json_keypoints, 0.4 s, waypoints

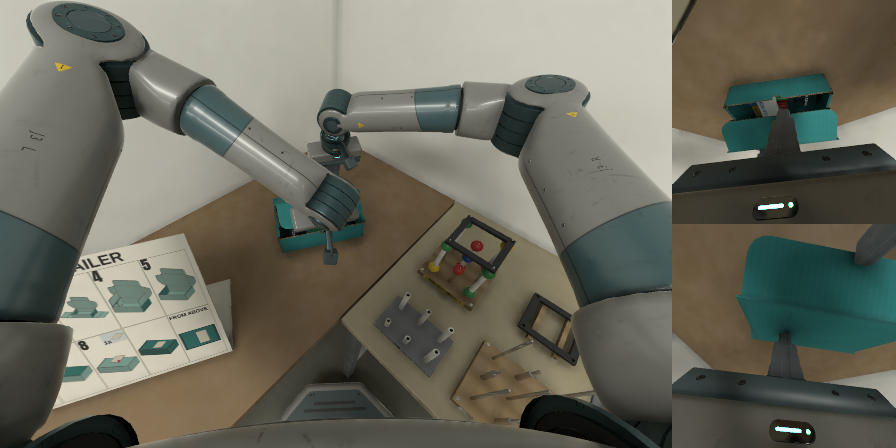R 695 -10 136, 24 5 -97, -22 97 -1, 0. L 540 27 145, 55 13 -82, -23 97 0, 0. Base. Head -2 50. Camera 133 -3 626, 64 -2 -77, -4 -100 0
{"right": {"points": [665.5, -15.8, 252.1, 696.9, -19.5, 136.0, 692.5, 0.0, 135.8]}, "left": {"points": [474.2, 11.7, 244.1, 538.2, 36.6, 145.2, 542.7, 17.1, 145.2]}, "base": [0.0, 0.0, 0.000], "head": [-0.036, 0.872]}

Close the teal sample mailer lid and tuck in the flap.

{"right": {"points": [664.7, -15.5, 249.7, 695.8, -20.5, 133.4, 690.7, 1.3, 133.2]}, "left": {"points": [480.3, 13.4, 233.7, 546.0, 38.6, 136.0, 550.6, 18.7, 136.1]}, "base": [0.1, -0.2, -0.001]}
